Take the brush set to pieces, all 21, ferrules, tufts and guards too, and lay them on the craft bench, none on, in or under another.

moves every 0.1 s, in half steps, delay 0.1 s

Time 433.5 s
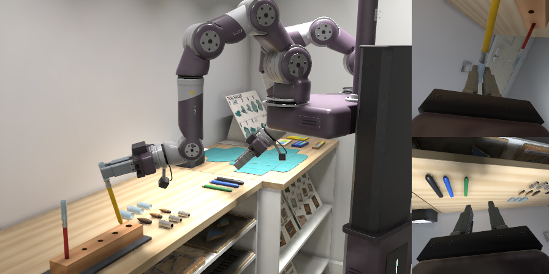C511 R528604640431571511484500401036e557495636 L436578532405530488518517403015e500491544

L545514600516510469500
L544518599514510470500
L545522600511512469500
L547528604510514468500
L547532604509514469500
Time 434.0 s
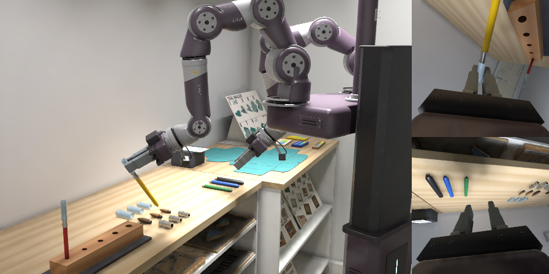C511 R528604640431571511484500401036e557495636 L447583559417555501515524404015e500481561

L547532604506516468500
L547534604506518468500
L549538603505520466500
L548540601503520467500
L547538600501520468500
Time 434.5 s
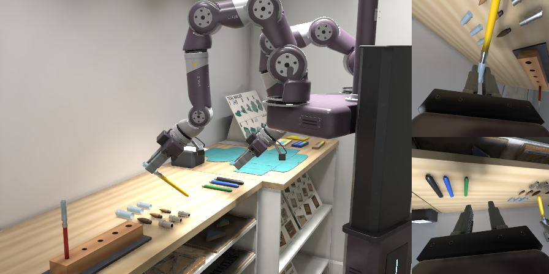C511 R528604640431571511484500401036e557495636 L459592586437577514509525404015e501479578

L547536600499522467500
L550534600497522468500
L551532598492520468500
L551532595491520469500
L551532595489518470500
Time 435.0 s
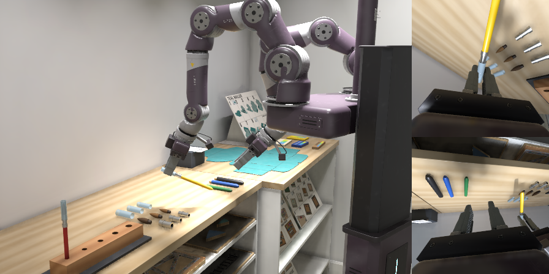C511 R528604640431571511484500401036e557495635 L471602612464592519498520402015e504482596

L550532596488518472500
L548530592486516473500
L543530588484514474500
L540526581484510479500
L532522571485508483500
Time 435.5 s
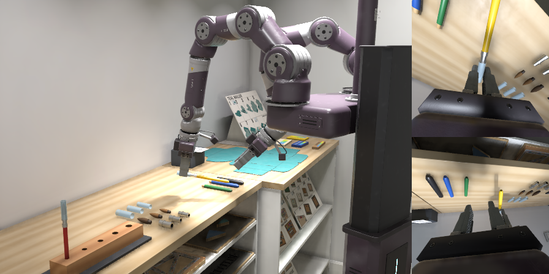C511 R528604640431571511484500401036e557495635 L483611635490599509488508401015e508490613

L528516553488506486500
L523512540490504489500
L516508526495504494500
L510504515496502497500
hold
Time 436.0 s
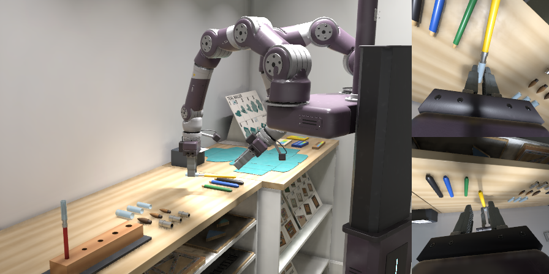C511 R528604641431571511484500401036e557495635 L488615646500600500484500401015e510497620

hold
hold
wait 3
L503500496
hold
L502498499
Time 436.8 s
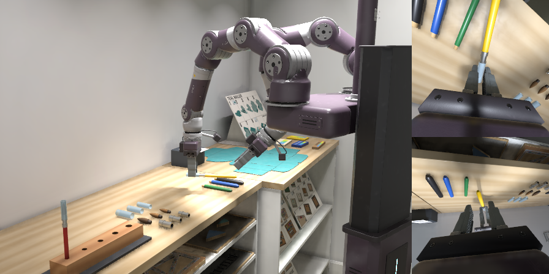C511 R528604641431571511484500401036e557495635 L488615647500600499484499401015e510497620

hold
hold
R498504501
R492512502
R481522503
R472530503
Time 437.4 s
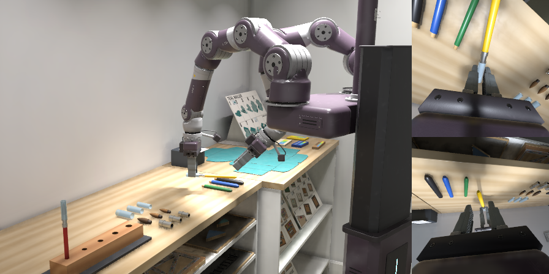C511 R526606641431571511484500401036e556497636 L488615647500600499484499401015e510497620

R470532502
R473530500
R481522498
R488514499
R496506500
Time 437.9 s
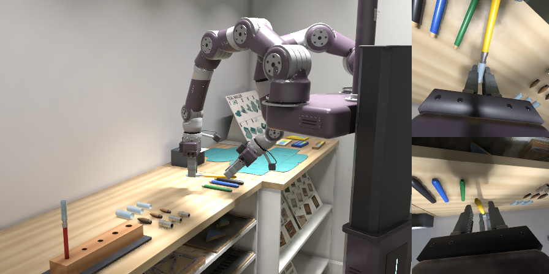C511 R519614641431571511484500401036e555504635 L488615647500600499484499401015e510497620

hold
hold
R504498500500500500464
hold
hold
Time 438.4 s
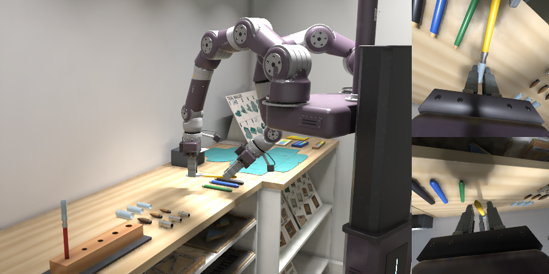C511 R518614642431571511484500401011e555504635 L488615647500600499484499401015e510497620

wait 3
L502498499
L500498500
L496498500
L492498502
L488498504
L488498502
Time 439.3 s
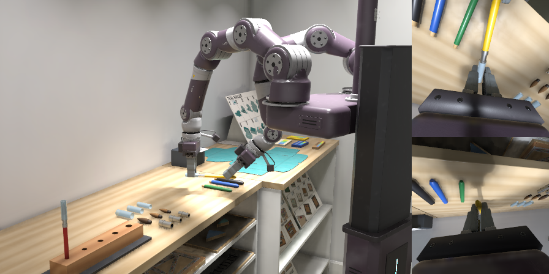C511 R518614642431571511484500401010e555504635 L487615647501600499484499401015e509498620

L488498502
L485498501
L480498501
L475496504
L471498504
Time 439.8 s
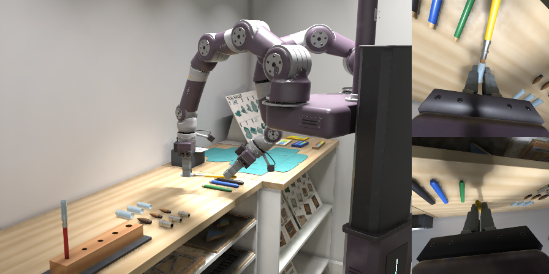C511 R518614642431571511484500401010e555504635 L482615647500600499484499401015e507500619

L471498504
L477498503
L486498503
L496498500
L500498500
